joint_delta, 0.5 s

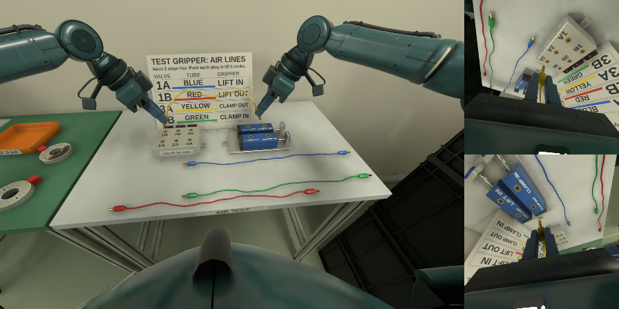R joints 102 39 -95 84 112 -70 -29, 552 -122 170, 14 43 -89, -95 30 0, 13. L joints 105 46 -98 91 113 -68 -27, 534 157 172, 16 -44 -89, 93 37 -1, 13. Torso joints 356. Base. Head -4 45. Camera 110 -6 436, 70 -5 -71, -8 -100 0

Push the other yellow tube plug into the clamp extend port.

R351553574495560642337487 L349505567476549672362487
